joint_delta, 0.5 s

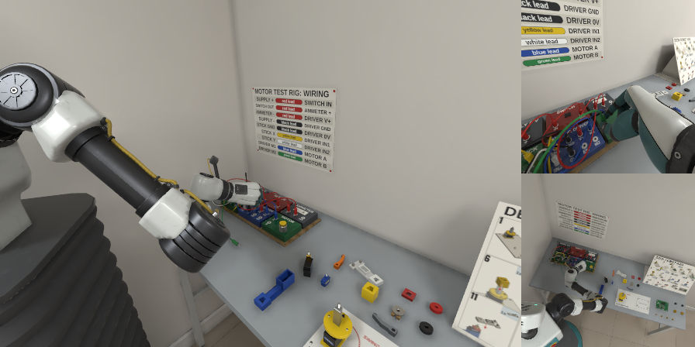R joints -27 40 106 -27 -76 144, 315 -552 138, 55 -33 -76, -28 -94 21, 1, tips 15 34 124, 16 55 126, 6 44 64, -10 43 57, -22 42 51. Torso joints 452. Base. Camera -463 -476 580, 91 -11 -41, -15 -99 -7

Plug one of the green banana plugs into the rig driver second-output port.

R551471388557638540499t501509498i501491497m500500500r500501499l500500500 B500500500
